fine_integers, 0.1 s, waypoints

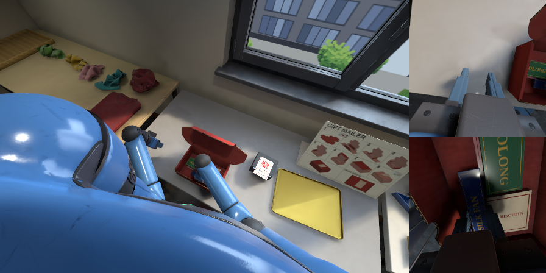R 332 154 796, 0 0 -100, 100 -7 0, 31. L 360 439 924, 38 -2 -93, -6 -100 0, 34. Base. Camera 91 29 1662, 48 23 -85, 43 -90 0
33208,15356,79562,22994,21371,61,3107,36035,43921,92433,30730,-912,5998,3424,0,0,0

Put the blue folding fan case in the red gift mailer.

33180,15273,79263,22994,21380,46,2567,36131,43928,92379,30770,-773,5989,3424,5,-9,1
